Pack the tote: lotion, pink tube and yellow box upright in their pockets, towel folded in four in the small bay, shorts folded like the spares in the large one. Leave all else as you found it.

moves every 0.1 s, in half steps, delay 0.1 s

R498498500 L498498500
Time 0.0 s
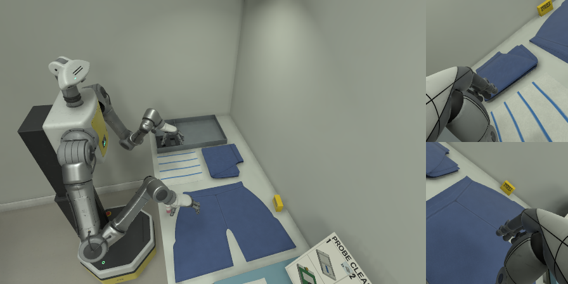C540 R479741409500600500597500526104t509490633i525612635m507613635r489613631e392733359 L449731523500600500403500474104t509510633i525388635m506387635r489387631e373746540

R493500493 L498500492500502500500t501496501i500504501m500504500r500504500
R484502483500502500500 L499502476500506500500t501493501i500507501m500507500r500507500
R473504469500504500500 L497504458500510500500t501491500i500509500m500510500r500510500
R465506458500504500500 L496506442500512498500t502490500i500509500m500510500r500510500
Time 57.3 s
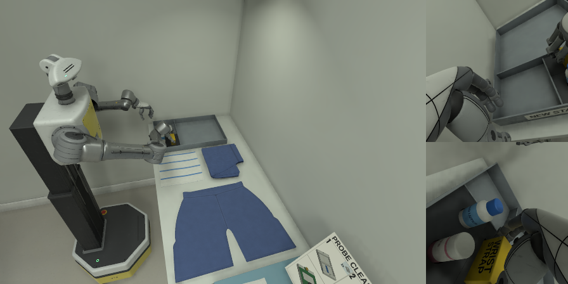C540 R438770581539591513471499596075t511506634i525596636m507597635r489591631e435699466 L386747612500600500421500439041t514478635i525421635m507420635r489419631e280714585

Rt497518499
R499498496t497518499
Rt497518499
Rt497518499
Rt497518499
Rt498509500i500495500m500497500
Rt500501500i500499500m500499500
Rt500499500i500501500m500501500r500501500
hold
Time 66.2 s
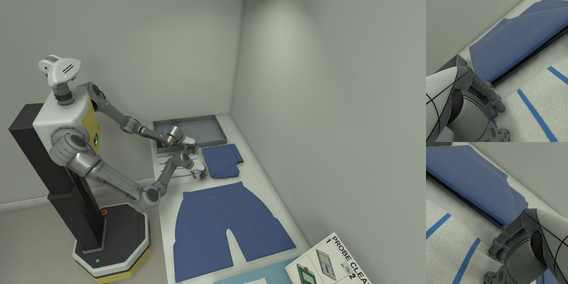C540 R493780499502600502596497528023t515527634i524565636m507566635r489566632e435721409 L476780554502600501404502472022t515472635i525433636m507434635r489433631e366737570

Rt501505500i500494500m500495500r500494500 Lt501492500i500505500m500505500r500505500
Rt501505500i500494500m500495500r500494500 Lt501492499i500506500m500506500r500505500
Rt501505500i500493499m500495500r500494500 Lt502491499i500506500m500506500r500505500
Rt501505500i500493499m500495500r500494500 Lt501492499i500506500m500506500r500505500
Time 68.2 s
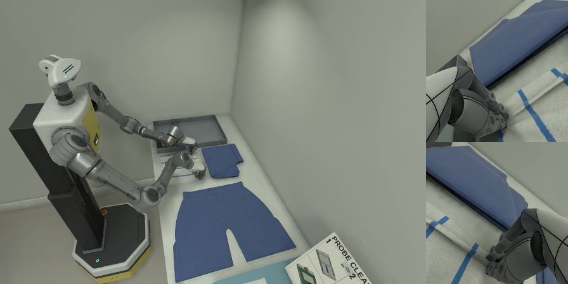C540 R494780499503600502596497528000t516538634i524551635m506551635r489552632e435721408 L477780554503600501404503472000t518455635i525447635m506451635r489449632e366737570

R495488497t503529488 L496486501502500498500t504470486
R491480496501500496500t503530488 L494476499t503471486m500505497
R489472496501500494500t503529488 L489470496501500496500t503473487
R489470496503500493500t503530488e504494489 L489470494503500493500t503473487
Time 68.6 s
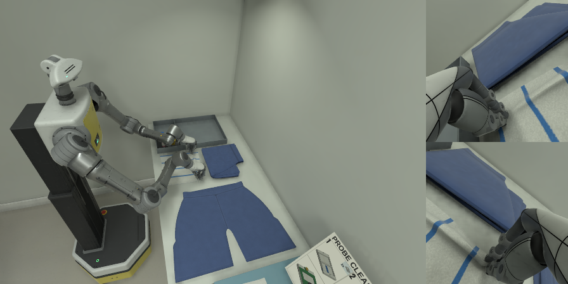C540 R493777499504600502596495528000t517539634i525550634m505550635r489552632e435721407 L476777554504600502404504472000t518452634i526445636m506454632r489449632e365737570

R489472496503500493500t503530487e502494487 L487472497502500491500t503473487m499502499
R489478496503500493500t503530487e498498490 L487478497503500493500t500502500i499500499m500491503r500496500
R491488498501500496500t503530487 L491488498501500496500
Rt503530487 Li499501499
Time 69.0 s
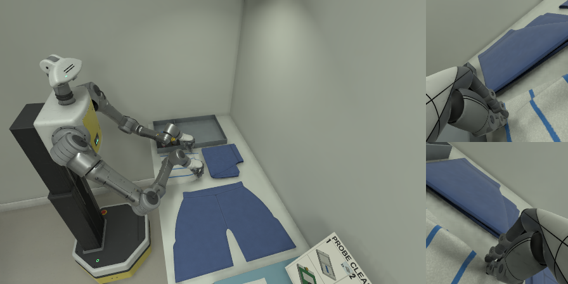C540 R491772498510599504596490528000t517539634i525550634m505550635r489552632e435720404 L474771553510599503405510472000t518452634i526443636m506452632r489446632e362738571

R500498498t503530487 Lt502480492i496514494m500499500
Rt503530487 Lt503474488i496518492m500501499
R498498498t503530487 Lt502477490i496517493m500501500
Rt503530487 Lt501486494i495513495m500499501
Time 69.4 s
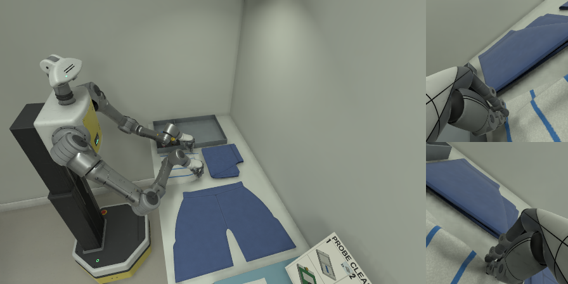C540 R491772498509599504596490528000t517539634i525550634m505550635r489552632e435720404 L474772553510599503405510472000t519448632i529444636m506451632r489445632e362738571

Rt503530487 Lt500492497i494509497m500498502
Rt503530487 Lt500493497
Rt503530487 Lt500495498i498510496m500497501
Rt503530487 Lt500497499i498509497m500497501
Rt503530487 Lt500494497i498510496
Rt503530487 Lt501490496i497512496m500499501
Rt503530487 Lt501489496
Rt503530487 Lt501486494i496514494m500500501
Rt503530487 Lt500494497i497510496m500498501
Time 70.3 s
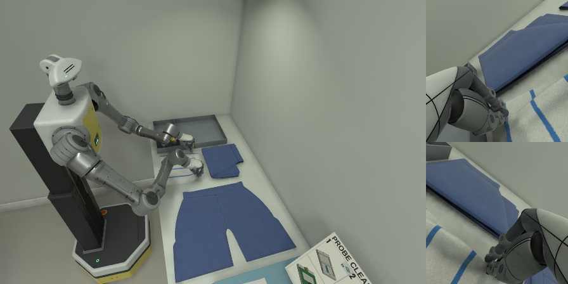C540 R491772498509599504596490528000t517539634i525550634m505550635r489552632e435720404 L474772553510599503405510472000t519449633i526442637m506451633r489445632e362738571

Rt503530487 L502498498500502500500t500498498i498506497m501494501r500497500
Rt503530487 L504500497498504502500t498511501i499495500m501484503r500488501
Rt503530487 L507500496498506502500t496521502i499485500m501479503r500484500
Rt503530487 L511498496499506504500t496523502i499483499m500476503r500482500
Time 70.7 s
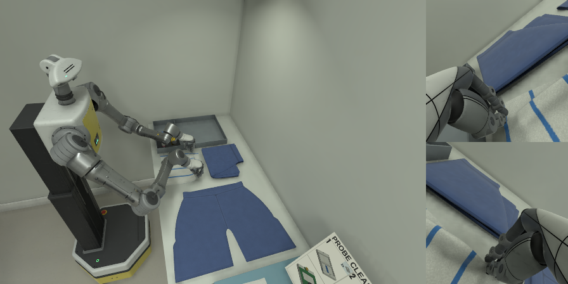C540 R491772498509599504596490528000t517539634i525550634m505550635r489552632e435720404 L475772553508600503404509474000t518453633i526439636m507442634r489437632e362737571

Rt503530487 L513498495499508504500t497518500i499486499m500485500r500488499
Rt503530487 L513500495499510504500m500492500
Rt503530487 L511502496499510504500
Rt503530487 L513500495497510505500
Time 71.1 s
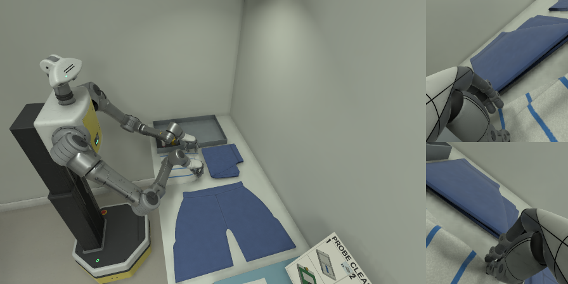C540 R491772498509599504596490528000t517539634i525550634m505550635r489552632e435720404 L478772552505600502402505480037t514475634i525423635m507422635r489422631e366735573

Rt503530487 L513502495497510507500
Rt503530487 L511506496499510506500
Rt503530487 L509514494
Rt503530487 L507524494500504500500
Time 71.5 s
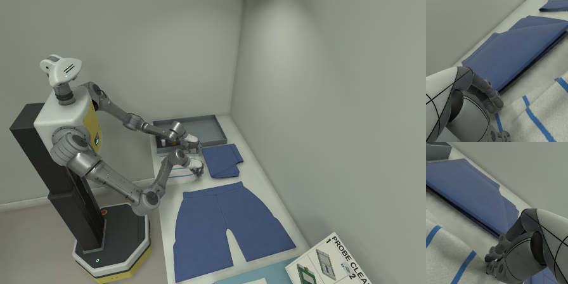C540 R491772498509599504596490528000t517539634i525550634m505550635r489552632e435720404 L481774551501600500401501487038t514476634i525422635m507422635r489422631e370733574

Rt503530487 L503526495
Rt503530487 L500524500500500500500
Rt503530487 L498518500
Rt503530487 L498512498
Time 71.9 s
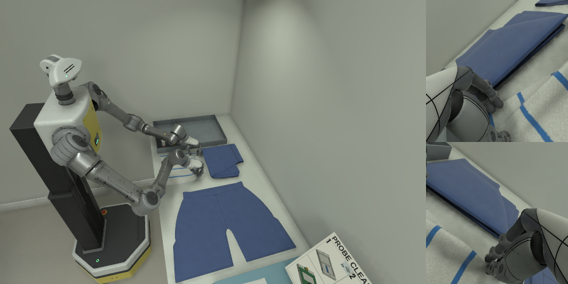C540 R491772498509599504596490528000t517539634i525550634m505550635r489552632e435720404 L481780551500600500401500488038t514476634i525422635m507422635r489422631e371733573

Rt503530487 L498506498
Rt503530487 L498506498
Rt503530487 Lt500500501
Rt503530487
Rt503530487 Lt500500501
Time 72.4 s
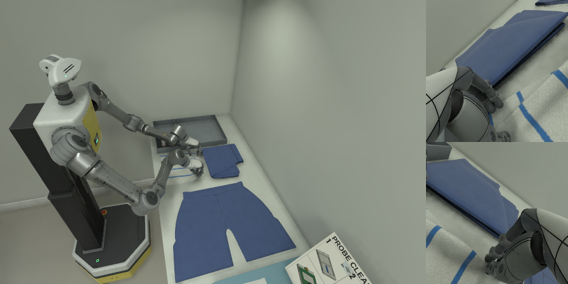C540 R491772498509599504596490528000t517539634i525550634m505550635r489552632e435720404 L482780551501600500401501488038t514476634i524423635m507422635r489422631e371733572

Rt503530487 Lt500497500i500503500m500503500r500504500
Rt503530487 Lt501495500i500504500m500504500r500505500
Rt503530487 Li500504500m500504500r500505500
Rt503530487 L498508498t501495500i500504500m500504500r500505500
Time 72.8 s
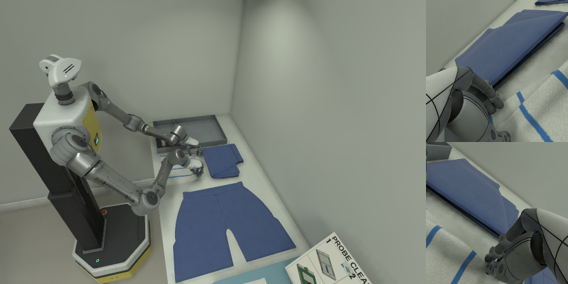C540 R491772498509599504596490528000t517539634i525550634m505550635r489552632e435720404 L482780551500600500401500488035t514476634i525425635m507425635r489425631e371733572

Rt503530487 Lt501495500i500504500m500504500r500505500
Rt503530487 Lt501494500i500504500m500504500r500505500
Rt503530487 Lt501494500i500504500m500504500r500505500
Rt503530487 Lt501493499i500504500m500504500r500505500
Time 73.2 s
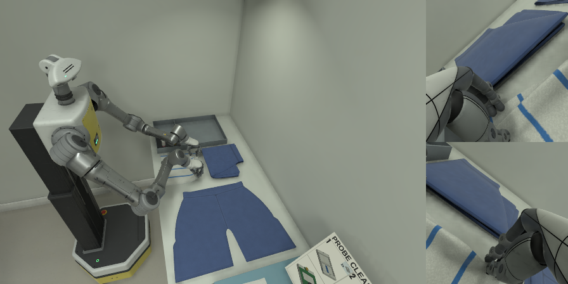C540 R491772498509599504596490528000t517539634i525550634m505550635r489552632e435720404 L482780551500600500401500488028t515473635i525430635m507430635r489432631e371733572

Rt503530487 Lt501492499i500504500m500504500r500505500
Rt503530487 Li500504500m500504500r500505500
Rt503530487 Lt501495500i500504500m500504500r500505500
Rt503530487 Lt501496500i500504500m500504500r500505500
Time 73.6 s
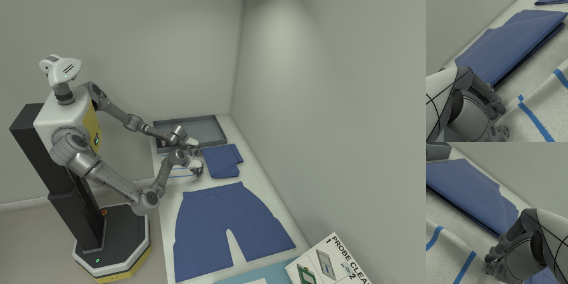C540 R491772498509599504596490528000t517539634i525550634m505550635r489552632e435720404 L482780551500600500401500488016t516467634i525435635m507435635r489438631e371733572

Rt503530487 Lt501496500i500504500m500504500r500505500
Rt503530487 Lt501495500i500504500m500505500r500505500
Rt503530487 Lt501495500i500504500m500505500r500505500
Rt503530487 Lt501494500i500504500m500505500r500504500
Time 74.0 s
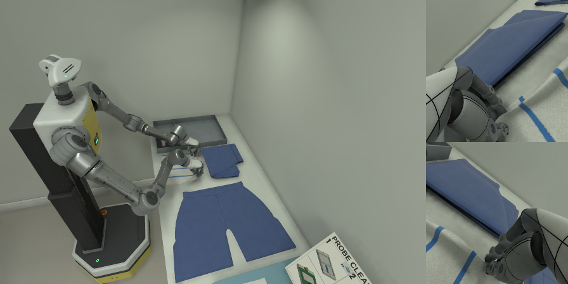C540 R491772498509599504596490528000t517539634i525550634m505550635r489552632e435720404 L482780551501600500401501488008t516464634i525440635m507440635r489444631e371733572

Rt503530487 Lt501494500i500505500m500505500
Rt503530487 Lt501493500i500505500m500505500
Rt503530487 Lt501493499i500505499m500504500
Rt503530487 Lt501494499i500503499m500501500
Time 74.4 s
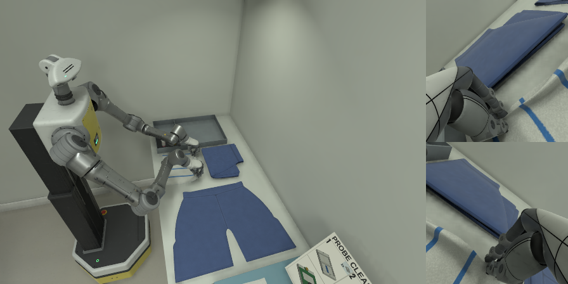C540 R491772498509599504596490528000t517539634i525550634m505550635r489552632e435720404 L482780551501600500401501488000t517461635i525445636m507446635r489448631e371733572

Rt503530487 Lt501491498i499504499m500502499
Rt503530487 Lt502486496i498506498m499503498
Rt503530487 Lt502484495i498507498m499504498
R500496500t503530487 L496506501t503478492i497511496m499506497
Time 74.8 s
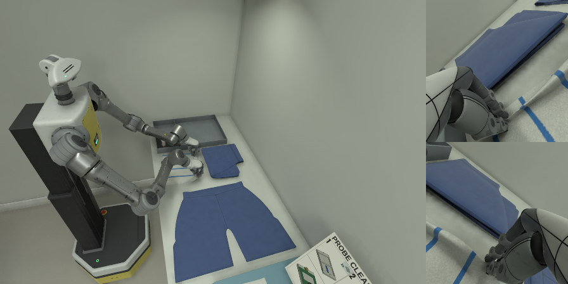C540 R491772498509599504596490528000t517539634i525550634m505550635r489552632e435720404 L482780551501600500401501488000t517460636i525446636m506447636r489448631e371733572

R498490498500502498500t503530487 L494498501500498498500t504469487i496516493m500509496e495500507
R493482497501502496500t503530487 L494486501501498496500t504468485i496517492m500509495
R489476496501502494500t503530487 L492472500501498494500t504468486
R487472495501502494500t503530487 L489462498500498492500t504468486
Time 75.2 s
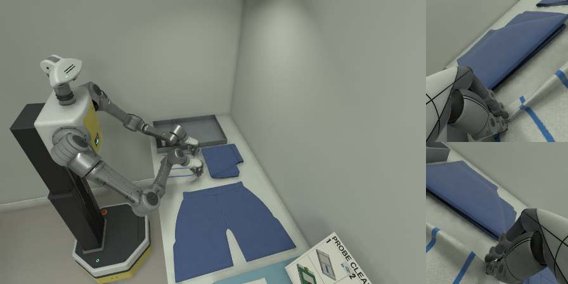C540 R490769498512599504596487527000t517539634i525550634m505550635r489552632e435721403 L481777551503600500401503487000t517458635i524446636m508447636r489448631e370734574

R484468493503504493500t503530487 L487458498500498492500t504468486i496518492
R480466494502504491500t503530487 L487454498502498491500t504468486
R478466492502504489500t503530487 L485450497502498489500t504469486
R474470491503504487500t503530487e494502489 L479452496502498489500t504468486m497510495
